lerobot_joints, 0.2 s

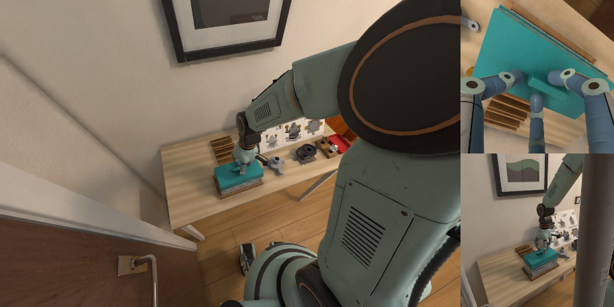R joints -19 15 122 0 36 -89, 364 138 955, -1 4 -100, -31 95 4, 33, tips 0 -28 145, 21 12 146, -19 10 146. Torso joints 284. Base. Camera 44 206 1523, 56 -3 -83, -5 -100 0
{"j1.pos": -18.9, "j2.pos": 15.0, "j3.pos": 122.1, "j4.pos": -0.2, "j5.pos": 35.6, "j6.pos": -89.5, "grip.pos": 23, "thumb_x.pos": 0.0, "thumb_y.pos": -28.2, "thumb_z.pos": 145.4, "index_x.pos": 21.1, "index_y.pos": 11.6, "index_z.pos": 146.2, "middle_x.pos": -18.7, "middle_y.pos": 9.8, "middle_z.pos": 146.2, "t1.pos": 284.2, "forward.pos": 0.0, "left.pos": 0.0, "turn_left.pos": 0.0}

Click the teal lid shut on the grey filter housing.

{"j1.pos": -19.0, "j2.pos": 11.3, "j3.pos": 121.4, "j4.pos": -0.2, "j5.pos": 40.0, "j6.pos": -89.3, "grip.pos": 59, "thumb_x.pos": 0.0, "thumb_y.pos": -50.9, "thumb_z.pos": 146.4, "index_x.pos": 43.8, "index_y.pos": 25.0, "index_z.pos": 146.2, "middle_x.pos": -43.2, "middle_y.pos": 24.6, "middle_z.pos": 146.2, "t1.pos": 284.2, "forward.pos": -0.2, "left.pos": 0.0, "turn_left.pos": 0.0}
